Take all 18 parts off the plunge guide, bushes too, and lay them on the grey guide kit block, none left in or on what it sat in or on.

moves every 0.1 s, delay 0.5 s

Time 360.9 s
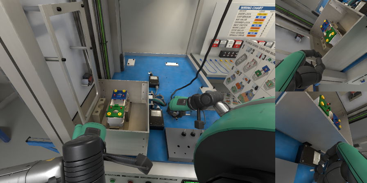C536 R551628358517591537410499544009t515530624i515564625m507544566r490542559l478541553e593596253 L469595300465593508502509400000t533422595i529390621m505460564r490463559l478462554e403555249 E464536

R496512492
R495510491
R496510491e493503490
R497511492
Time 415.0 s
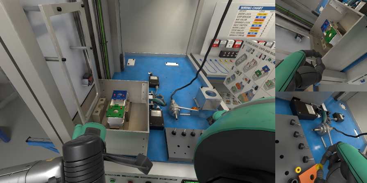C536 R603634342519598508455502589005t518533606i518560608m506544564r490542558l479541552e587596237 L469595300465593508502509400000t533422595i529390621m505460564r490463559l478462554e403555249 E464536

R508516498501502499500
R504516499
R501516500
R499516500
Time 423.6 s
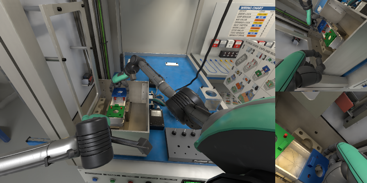C536 R479616400500600510400499506055t516499624i515592625m506545564r490541556l478541551e544577324 L471598313466594504501504400000t533422595i529390621m505460564r490463559l478462554e409556254 E464536

R543487467493513504500 L497517543507505499500
R544493466493513504500 L497515536506504500500
R546498466494511504500 L498512528505504500500
R547499466495508503500 L499509520504503500500
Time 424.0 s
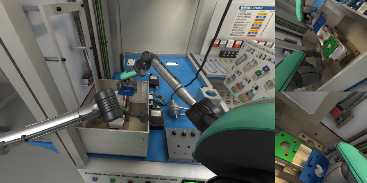C537 R493606388495600502403495523055t516499624i515592625m506545563r490543556l478542551e565584316 L472604336466594503497502400000t533422595i529390621m505460564r490463559l478462554e418556260 E464536

R547500468498503500500e522511459 L500505512503502500500
R547502469500496497500
R546507471502492496500 L499500500
R545515472503491496500
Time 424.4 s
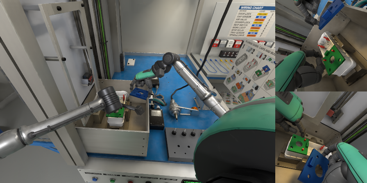C537 R511602373489599496410492542055t516499624i515592625m506545563r490543556l478542551e585587300 L472611354466593512490510401000t533422595i529390621m505460564r490463559l478462554e425559263 E464536

R544523473503491497500 L500500500
R542529475503491497500
R540533476504491497500
R538535477504491496500
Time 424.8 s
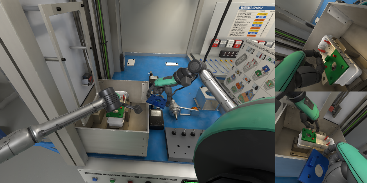C536 R531602359489599495410492543055t516499624i515592625m506545563r490543556l478542551e593591283 L471613358467593516488512402000t533422595i529390621m505460564r490463559l478462554e427560263 E464536

R537535476503491496500
R538535476503492497500
R537534478504492497500
R534532479504492497500
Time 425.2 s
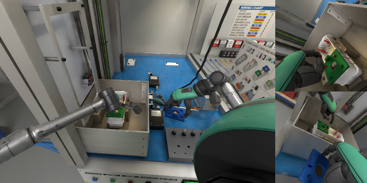C536 R549613347493600500405494530055t516499624i515592625m506545563r490543556l478542551e594595265 L471613358467593516488513402000t533422595i529390621m505460564r490463559l478462554e427560263 E464536

R529528481503493498500
R522524485502495498500
R515520491502496498500
R508518494
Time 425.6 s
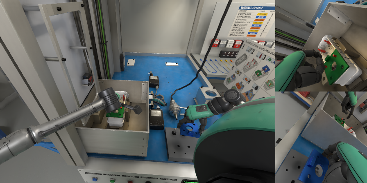C536 R566628337497600505402497517055t516499624i515592625m506545563r490543556l478542551e594595251 L471613358467593516488513402000t533422595i529390621m505460564r490463559l478462554e427560263 E464536

R504517497
R502517499
R500516500
R500515500
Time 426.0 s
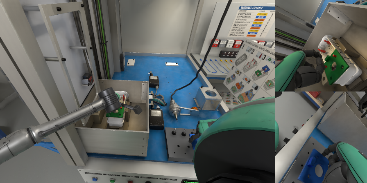C536 R577640330500600510400499508055t516499624i515592625m506545563r490543556l478542551e593594245 L471613358467593516488513402000t533422595i529390621m505460564r490463559l478462554e427560263 E464536

R499511500
hold
R500502499
hold
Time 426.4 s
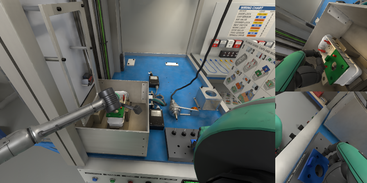C536 R579648328500599510400500507055t516499624i515592625m506545563r490543556l478542551e592595244 L471613358467593516488513402000t533422595i529390621m505460564r490463559l478462554e427560263 E464536

hold
Rt500510501i500490501
R500501500t501500500i500499500
R500500500t500499500i500501500
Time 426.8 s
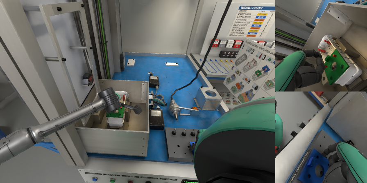C536 R579651329501599511400500507055t516499624i515592625m506545563r490543556l478542551e591595245 L471613359467593516488513402000t533422595i529390621m505460564r490463559l478462554e427560263 E464536

R500498500t500498500i500501500
R500490500t500498500i500502500
R500482500t500498500i500502500
R500476499t500494500i500509500m500499504r500499504l500499503
R500475499t500496500m500499506
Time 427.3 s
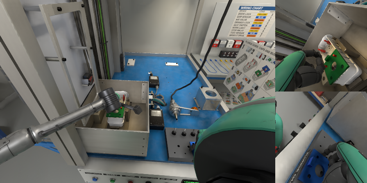C536 R579651329501599510400500507057t516497624i515593625m506545563r490543556l478542551e591595245 L471613358467593516488513402000t533422595i529390621m505460564r490463559l478462554e427560263 E464536

R500484500i501504500m500500506r500498507l501498506
Rm500500506l500499503
Rm500500505r500500503l500500503
Rr500500502l500500502
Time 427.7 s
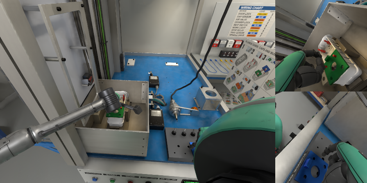C536 R579645328500599510400500507063t516493624i515598625m506544564r490542557l478542551e593594244 L471613358467593516488513402000t533422595i529390621m505460564r490463559l478462554e427560263 E464536

R499498500t500504500i500496500m500500502r500500503l501499503 L500501500
R494494503500502501500t499509500i499491500 L500506501
R488488507499504501500t499512499i499487496 L500511503500500499500
R480481512498506502500t500511495i500488491 L500512503e505511498
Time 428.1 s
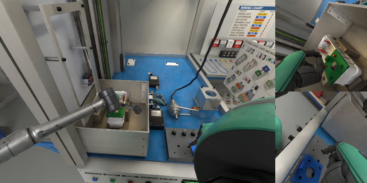C536 R579641328500599510400500507067t516491624i515602625m506544572r490541563l478540556e593593244 L471613358467593516488513402000t533422595i529390621m505460564r490463559l478462554e427560263 E464536

R474475517498508503500t500511489i501487484 L500511502501499500500e504513497
R469471520498509503500t501512484i502489486 L499509501
R466468521498510503500t501510487i501490492 L499509500500500500500
R465466522498511504500t501511493i501490498 L500508500
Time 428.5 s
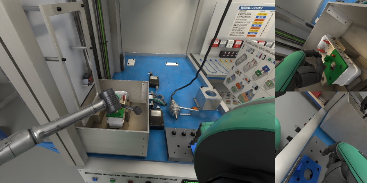C536 R576638330500600510400499510053t515500624i515592624m506544574r490541566l479539559e593594245 L471615359467593516488513402000t533422595i529390621m505460564r490463559l478462554e428561263 E464536

R465466522497511504500t501510497i501489500 L500510499
R465467522497510504500t501511499i501495500
R464468523498510504500t500505500i500499500 Li503502501
R463470524498511504500t499498500i500498499r500500499
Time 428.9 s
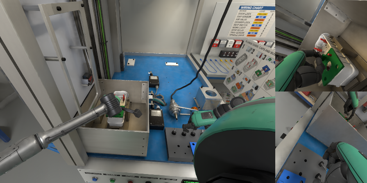C536 R564626338497600507403495523029t516515609i516575608m506544574r490541566l479539559e593595252 L471619360468593517488514402000t533422595i528390621m505460564r490463559l478462554e429565262 E464536

R461474525497512504500t500496500i500498500r500499500 Li503504502
R459482527498511505500t500501500 Li504504502
R457491528499511505500t501504500 Li504505502
R455499529499511504500t501505500 Li505505502
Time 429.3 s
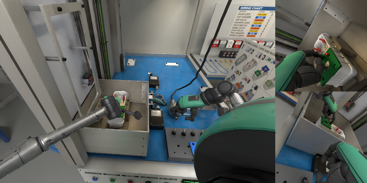C536 R548611348492600504408491538013t517527606i517567608m506544574r490541566l479539559e593596266 L472620360468593518488515402000t533422595i526387620m505460564r490463559l478462554e429566263 E464536

R455504529499510504500t500502499i500497499r500501500 Li505506502
R454506529497506503500t500504498i501493498m500500497r500501498l500501498
R454507529494503502500t500499500i500499500m500500501r500501500l501500500e473496538
R454508529493501502500t500500501i499502501m500500501r500500501l500500501e466496537 Li505506502
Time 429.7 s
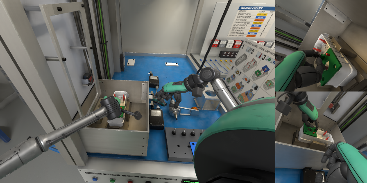C536 R530603360487599502416488554013t517526607i517565608m506544574r490540566l479539559e590595281 L472620360468593519488516402000t533422595i527388621m505460564r490463559l478462554e429566262 E464536

R454511528493500501500i499504501e462497534
R454515527493500501500 Li505506502
R455518527493500501500
R457519526494500502500 Li504507502
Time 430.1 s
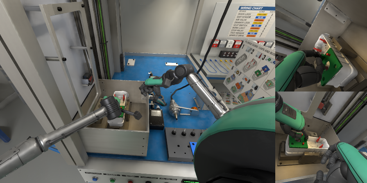C536 R511605372483599498423488562007t517530605i518561607m507544572r490541565l479539558e582593296 L472620360468593519488516402000t533422595i528389621m505460564r490463559l478462554e429566262 E464536

R460520524494500502500 L500507500
R465519520495499501500
R471516516496499501500
R479512512497500501500
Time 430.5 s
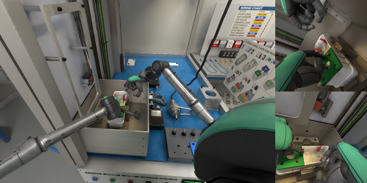C536 R491610383482597486423495563010t517529607i517565608m507544574r490540566l478539560e564590311 L472620360468593519489516402000t533422595i529389621m505460564r490463559l478462554e429566262 E464536

R485509508
R492506504500500500500 Li504507503
hold
R500501501500500500500
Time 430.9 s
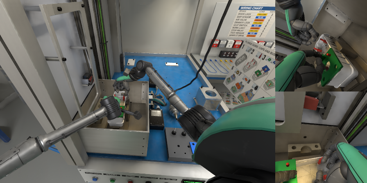C536 R477617392480595477423499563010t517529607i517565608m507544574r490540566l478539560e547586318 L472620360468593519489516402000t533422595i529390621m505460564r490463559l478462554e429566262 E464536

Li504507502
R500502503
R498506506
R495511510 Li504507502
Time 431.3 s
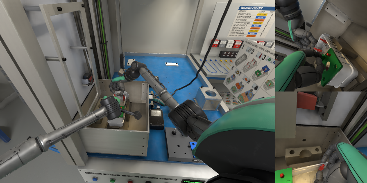C536 R473619394480595476423500563010t517529607i517565608m507544574r490540566l478539560e543584320 L472620360468593519489517402000t533422595i529389621m505460564r490463559l478462554e429566262 E464536

R494513510
R495513509
R497513506 Li504508502
R499511504
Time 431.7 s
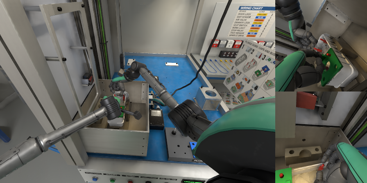C536 R472620395480595476423500563010t517529607i517565608m507544574r490540566l478539560e541583320 L472620360468593519489517402000t533422595i529390621m505460564r490463559l478462554e429566262 E464536

R500506502
hold
R500502501
Li504508503
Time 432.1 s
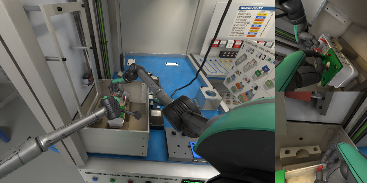C536 R471626398480595476423500563010t517529607i517565608m507544574r490540566l478539560e537581322 L472620360468593519489517402000t533422595i529390621m505460564r490463559l478462554e429566262 E464536

hold
R500500501
hold
hold
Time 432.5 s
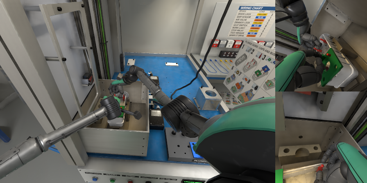C536 R470628399480595476423500563010t517529607i517565608m507544574r490540566l478539560e536581322 L472620360468593519489516402000t533422595i529390621m505460564r490463559l478462554e429566262 E464536

R501501502
hold
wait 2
Rt500505500i500495500
hold
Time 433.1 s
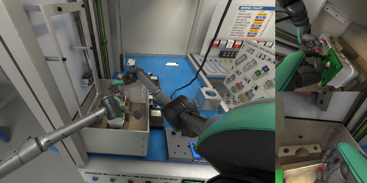C536 R470628399480595476423500563010t517529607i517565608m507544574r490540566l478539560e536580322 L472620360468593519489517402000t533422595i529390621m505460564r490463559l478462554e429566262 E464536

Ri500495500
Ri501495500
Rt500501500i501495500
Rt500501500i501495500
Rt500503500i500495500
Ri500495500
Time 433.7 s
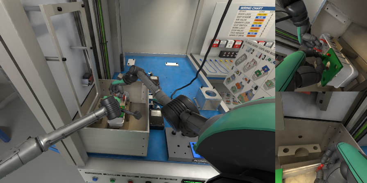C536 R471628399480595476423500563004t517534607i518561608m507544574r490540566l478539560e536580322 L472620360468593519489517402000t533422595i529390621m505460564r490463559l478462554e429566262 E464536

Rt500501498i500497498r500500499
Rt501507495i502492494m500500498r500500497l500500498
Rt502513492i503488491m500500497l501500497
Rt502514492i503486490m500500497r500500497
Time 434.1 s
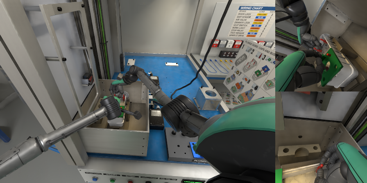C536 R471628399480595476423500563000t517535607i519555608m507544574r490540566l478539560e536580322 L472620360468593519489517402000t533422595i529390621m505460564r490463559l478462554e429566262 E464536

R500499501t502515492i503485490m500500497r500500497l501501497
R500497501m500500497r500500497
R500496501m500500497r500500497l500500498
R500494501m500500497r500500497l500500498
R500492501
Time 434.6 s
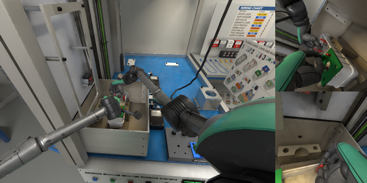C536 R471628399480595476423500563000t517537606i519554608m507544572r490540564l479539558e536580322 L472620360468593519489517402000t533422595i529390621m505460564r490463559l478462554e429566262 E464536

R500491501500500500500m500500497r500501497l500501498
R501497501
Rm500500497l500501498 Li503508502
Rm500501498r499501499
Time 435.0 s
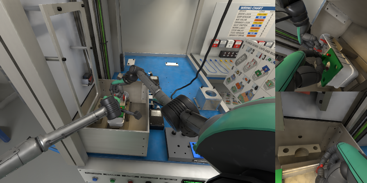C536 R471627399480595476423500563000t517537606i519554609m507544568r490540560l479540555e536580322 L472620360468593519489517402000t533422595i529390622m505460564r490463559l478462554e429566262 E464536

hold
hold
Rr500501499l500501499
R500499501t502512493i503486490
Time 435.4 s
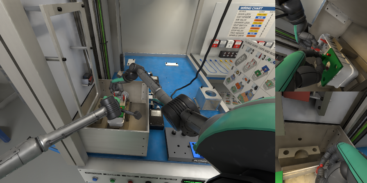C536 R470624399480595476423500563000t517537606i519554609m507544565r490541557l479541552e536580322 L472620360468593519489517402000t533422595i529390621m505460564r490463559l478462554e429566262 E464536

R501493501t502510494i502488491r500501499
R502485500t502508496i502490493
R509483496501499500500t501506497i501491494 Li503508503
R517483490502498500500i500492494
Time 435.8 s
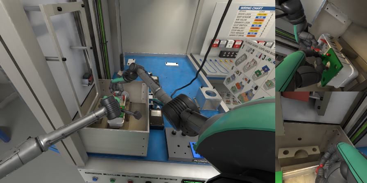C536 R471624399480595476423500563000t517537606i519554609m507545563r490542557l478541551e536580322 L472620360468593519489516402000t533422595i529390621m505460564r490463559l478462554e429566262 E464536

R528481484503498499500t501505497i501493495
R536479479503497499500t501505498
R541479475503496499500t501504498i501494496
R543479474504495500500
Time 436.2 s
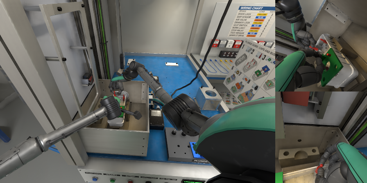C536 R471620399480595476422500563000t517537606i520554609m507545563r490543556l478542551e539581322 L472620360468593519489516402000t533422595i529390621m505460564r490463559l478462554e429566262 E464536

R544481474504495500500
R545485473504496499500
R546490472504496499500i501495497
R547495472503496499500
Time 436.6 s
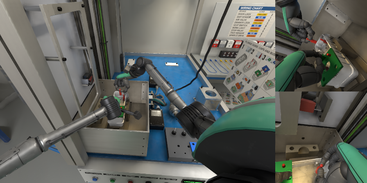C536 R484611390482597481420497560000t518536606i519553608m507545563r490543555l478542550e556587316 L472620360468593519489517402000t533422595i529390621m505460564r490463559l478462554e429566262 E464536

R548499474502498500500
R550501476501502500500e526508463
R551502479498508500500e518511461
R552505483496514500500
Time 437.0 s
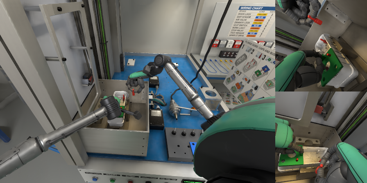C536 R503603378484598488417493555000t518536606i519553608m507545563r490543555l478542550e576589306 L472620360468593519489517402000t533422595i529390621m505460564r490463559l478462554e429566262 E464536

R551512485495517500500
R549519485495518501500 Li503509502
R547526486495518501500
R545532487496517502500
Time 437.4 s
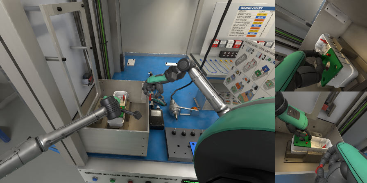C536 R524602366484598492417491556000t518536606i519553608m507545563r490543555l478542550e587593289 L472620360468593519489516402000t533422595i529390621m505460564r490463559l478462554e429566262 E464536

R544534487496517502500 Li503509503
R544534487496518502500 Li503510503
R543534487496517501500
R542534487496517501500
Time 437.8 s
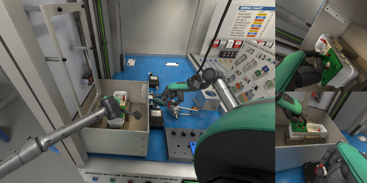C536 R547610357480598491437494577000t518536606i519553608m507545563r490543555l478542550e589598270 L472620360468593519489516402000t533422595i529390621m505460564r490463559l478462554e429566262 E464536

R540532487497516502500
R536529488497514501500
R528525491497512501500 Li503510504
R520522494498510501500
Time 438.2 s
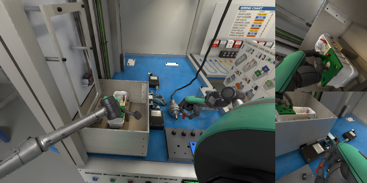C536 R566624351474596492459496591000t518536606i519553608m507545563r490543555l478542550e586601254 L472620361468593519489516402000t533422595i529390621m505460564r490463559l478462554e429566262 E464536

R512519497499506500500 Li503509503
R507518499 Li503509503
R503518500
R501518500
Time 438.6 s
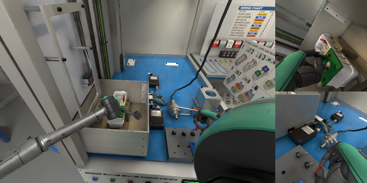C536 R580635346470595494477499597000t518536606i519553608m507545563r490543555l478542550e582602245 L472620361468593519489516402000t533422595i529390621m505460564r490463559l478462554e429566262 E464536

R500516501 Li503508502
R499514501
R499509501
hold
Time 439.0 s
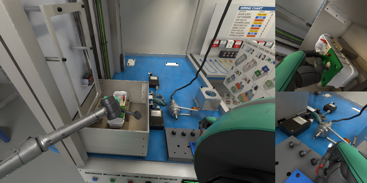C536 R585643344469595495485500599000t518536606i519553608m507545563r490543555l478542550e580603244 L472620361468593519489517402000t533422595i529390622m505460564r490463559l478462554e429566262 E464536

hold
R500500501t499504499
Rt500503499i501496498
Rt500501499i500499499
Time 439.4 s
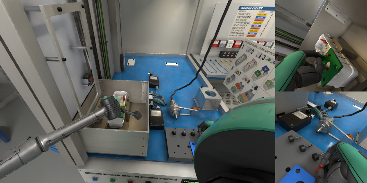C536 R585650344469595495484500599000t518536606i519553608m507545563r490543555l478542550e579604244 L472620360468593519489517402000t533422595i529390621m505460564r490463559l478462554e429566262 E464536

R500499501t501500500i500501500
R500498501t501499500i500501500
R500497501t500498500i500502500
R500490501t500497500i500502499
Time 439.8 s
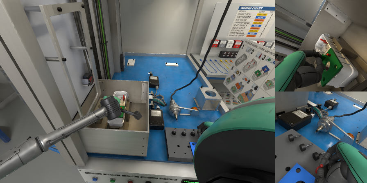C536 R585650344469595495485500599000t517536606i519553608m507545563r490543555l478542550e579604244 L472620360468593519489517402000t533422595i529390621m505460564r490463559l478462554e429566262 E464536

R499481502t500494501i499507499m500500502r500499502l500499501
R493472504500497500500t500494501i499509500m500499505l501497503
R484466507501493499500t500497499m500500506r500500505l500499504
R471466511502488498500t500500499m500500506r500499504l501498504 Li504509503
